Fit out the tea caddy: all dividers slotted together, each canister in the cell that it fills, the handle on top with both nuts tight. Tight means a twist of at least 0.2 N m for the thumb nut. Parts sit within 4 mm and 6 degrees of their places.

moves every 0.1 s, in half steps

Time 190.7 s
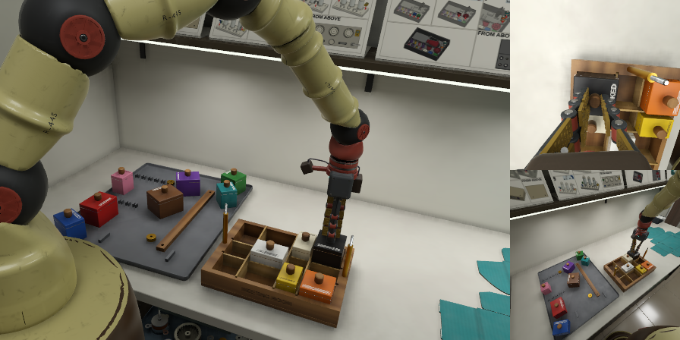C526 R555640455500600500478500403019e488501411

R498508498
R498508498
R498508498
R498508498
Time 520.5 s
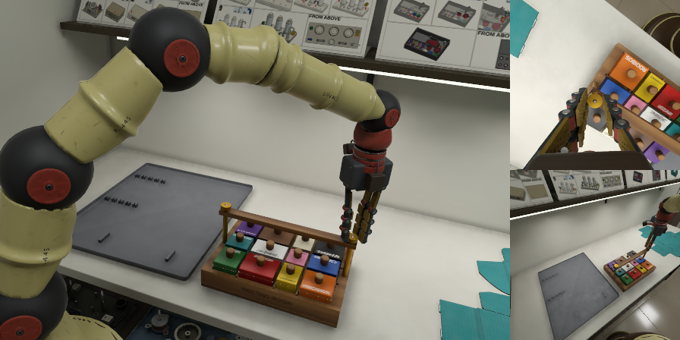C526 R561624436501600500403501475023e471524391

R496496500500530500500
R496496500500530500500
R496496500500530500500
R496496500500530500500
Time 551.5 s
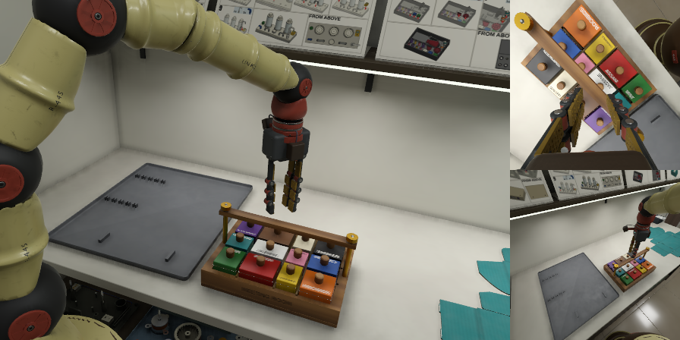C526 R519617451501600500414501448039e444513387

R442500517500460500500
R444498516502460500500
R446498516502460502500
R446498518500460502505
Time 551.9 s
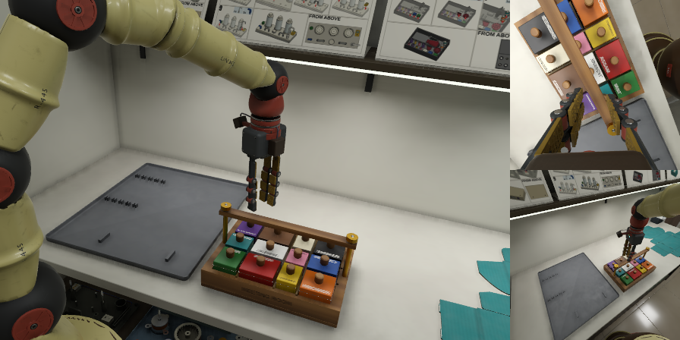C526 R508617455501600500432501427039e439511385

R446498518500460502500
R446496518500460500500
R446496516500460500500
R446498516500460500505
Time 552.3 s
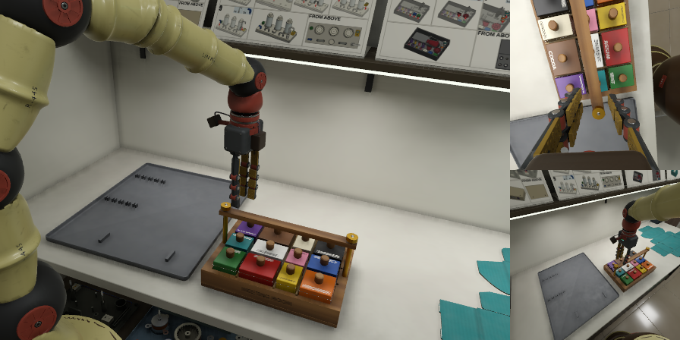C526 R497618459501600500455500411044e434510384

R450508514502464502500
R456520511502468502500
R473532505500480502497
R488534501
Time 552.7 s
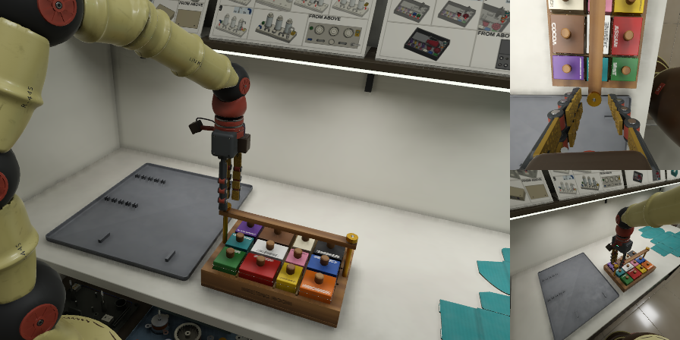C526 R490623462501600500473500404044e432510384

R498522498
hold
R500496496502500500500
hold
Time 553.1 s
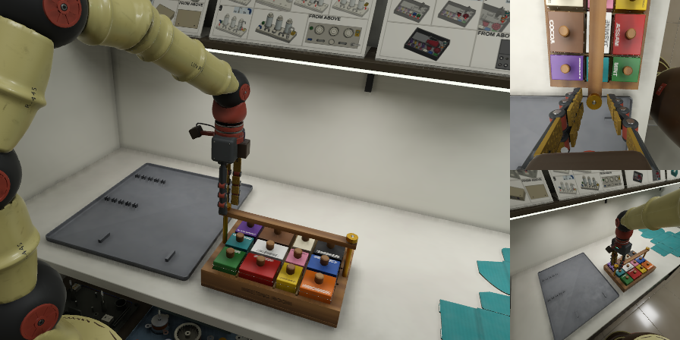C526 R490625462501600500473500404041e433511385

hold
hold
hold
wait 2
R501496494
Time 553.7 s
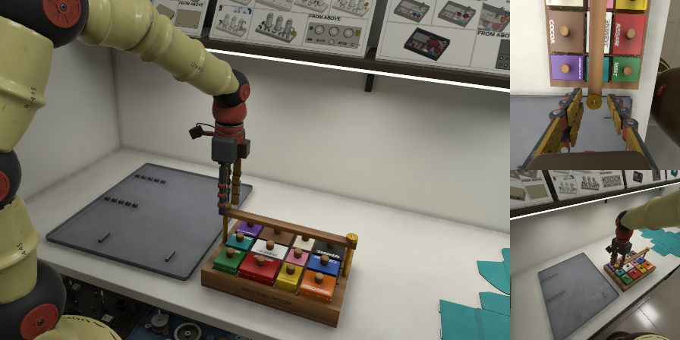C526 R490625462500600500473500404041e433511385

hold
hold
R500498496
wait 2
R498496500500500500494
R496496504
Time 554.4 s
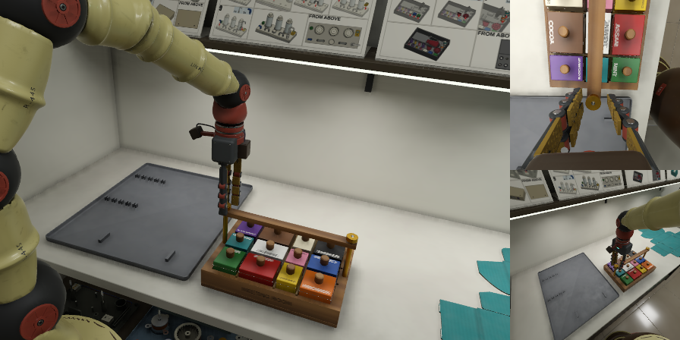C526 R490625461500600500473500404041e433511385

hold
R498498500500500500504
hold
hold
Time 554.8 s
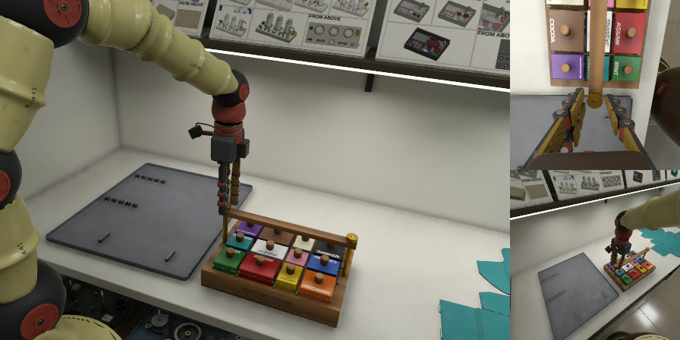C526 R489625462500600500473500404035e433511385

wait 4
R500496498500500500465
hold
hold
hold
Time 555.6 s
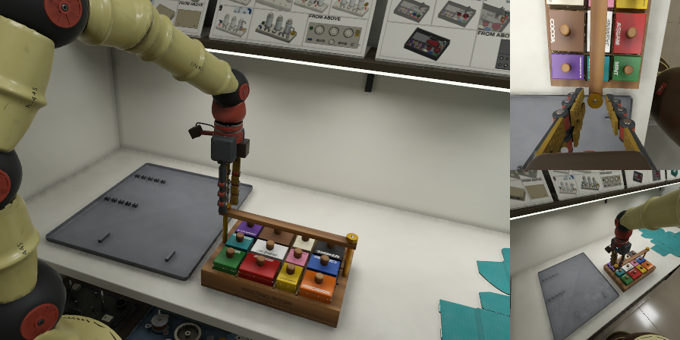C526 R490625462500600500473500404034e433511386

hold
hold
hold
hold
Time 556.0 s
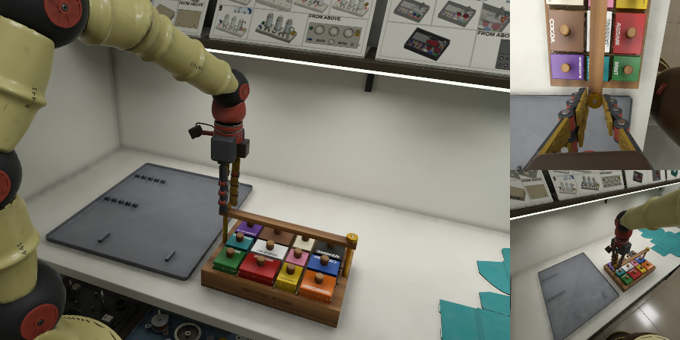C526 R489625462500600500473500404023e433511386

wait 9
R500496496
hold
hold
hold
hold
hold
R500498496502506500500
R500498496502520500500
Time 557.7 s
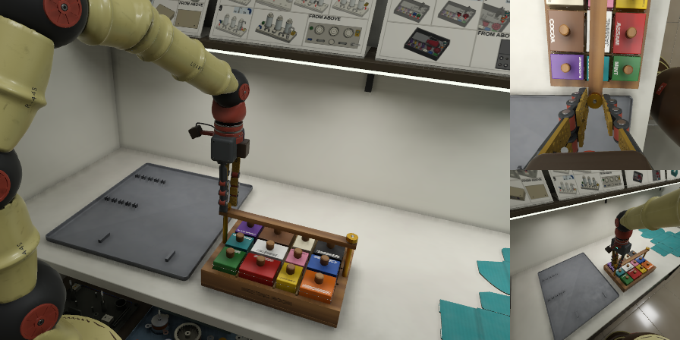C526 R490625462500600500472500404023e433511385

R498498496500530500500
R498498498500534500500
R498498498500534500500
R500496498500534500500
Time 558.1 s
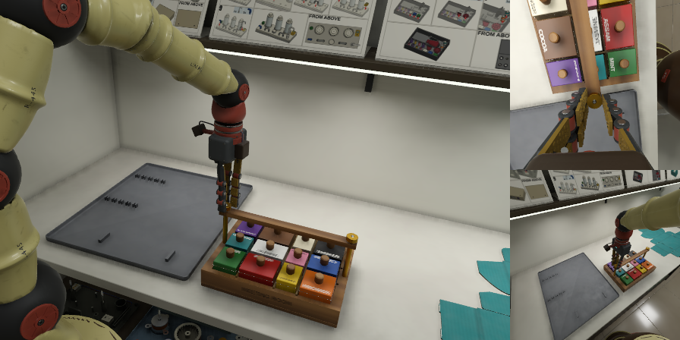C526 R489625462500600500452500412024e433511385

R500496498500530500500
R500496498500522500500
R500496496502516500500
R500496496502512500500
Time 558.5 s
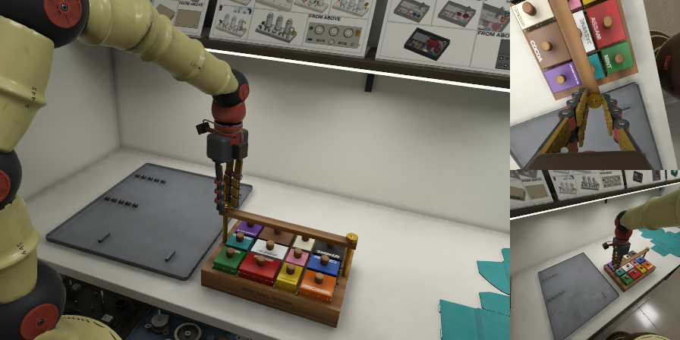C526 R489625462500600500439500421023e433511385

R500496496500512500500
R500496496500512500500
R500496496500512500500
R500496496500512500500
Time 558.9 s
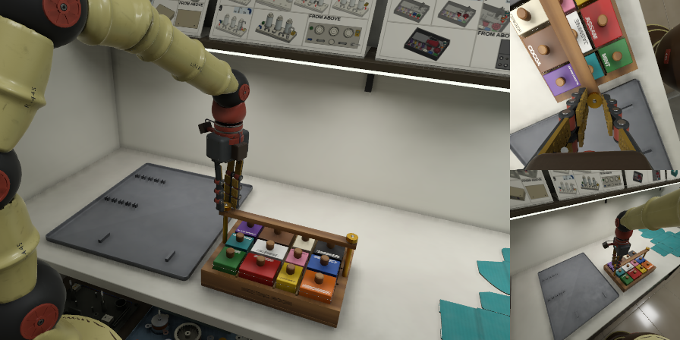C526 R489625462500600501433500426023e433511385

R500496496500512498500
R500496496500516498500
R500496498500524500500
R500496498500532500500
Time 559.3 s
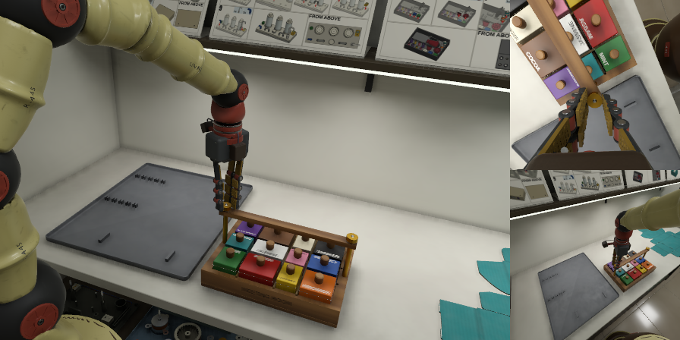C526 R489625462501600501425501434023e433511385

R500498496500530500500
R500498496500522500500
R498498498500516500500
R498498498500512500500
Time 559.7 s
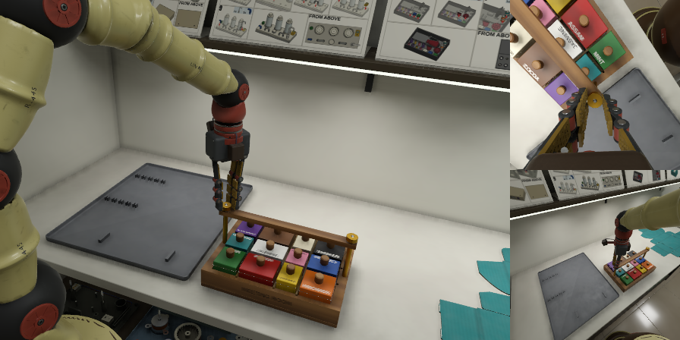C526 R489625462500600500416501446023e433511385

R500496496500496500500
hold
hold
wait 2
R500496496500500500514
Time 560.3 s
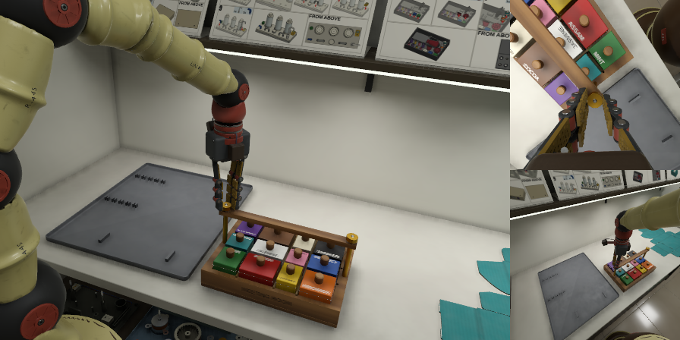C526 R489625462500600500416500445023e433511385

hold
hold
hold
hold
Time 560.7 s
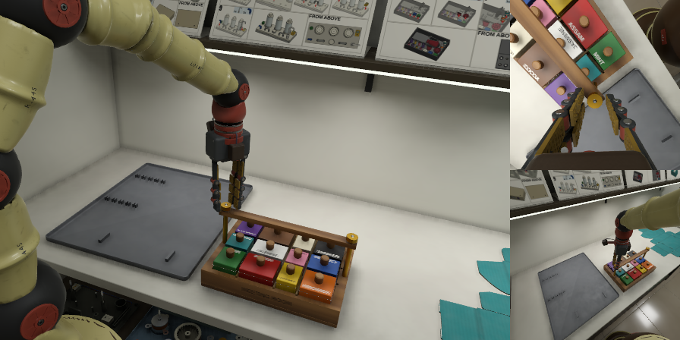C526 R489625462500600500416500445038e433511385

hold
hold
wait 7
R500498498500490500500
R500498498500466500500
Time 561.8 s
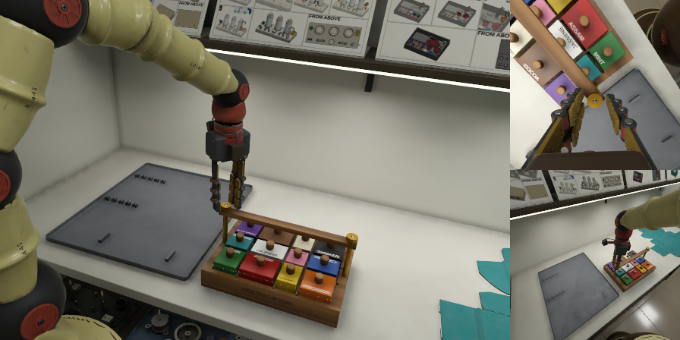C526 R489625462500600500417500444037e433511386

R500498496500446500500
R498496496500436500500
R498496496500434500500
R500496496500432500500
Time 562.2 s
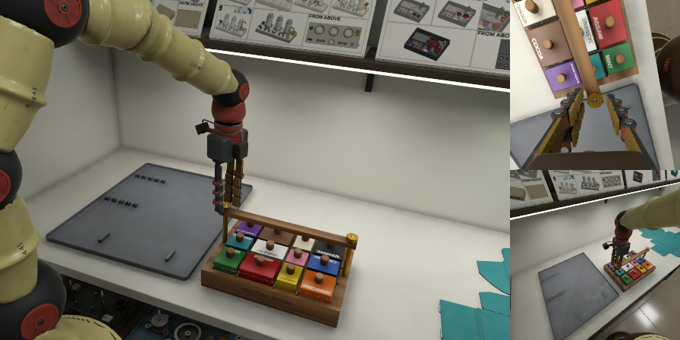C526 R489625462500600500447500415037e433511385

R500498496500432500500
R500498498500434500500
R500496498500434500500
R500496498500442500500
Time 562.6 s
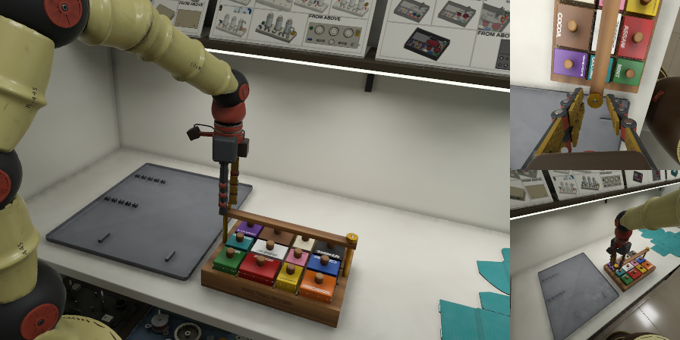C526 R489625462500600500490500400037e433511386

R500496496500466500500
hold
hold
hold
